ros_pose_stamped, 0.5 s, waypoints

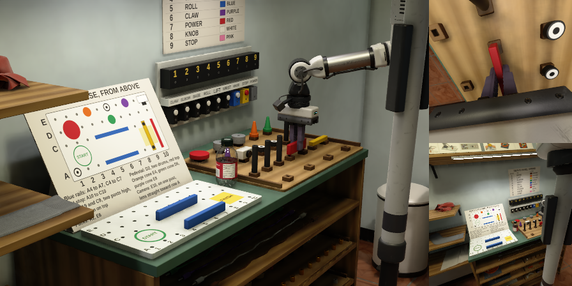R 688 2 43, 0 1 -100, 90 43 0, 11. Base. Camera -830 1109 568, 85 -46 -27, -48 -88 1
pose: {position: {x: 0.6884, y: 0.0024, z: 0.0426}, orientation: {x: -0.532, y: -0.847, z: -0.001, w: 0.003}}
gripper: {position: 0.0109}
base: {forward: 0.0000, left: 0.0000, turn_left: 0.000}

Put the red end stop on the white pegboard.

pose: {position: {x: 0.6524, y: 0.0232, z: 0.1309}, orientation: {x: -0.458, y: -0.889, z: -0.003, w: 0.005}}
gripper: {position: 0.0000}
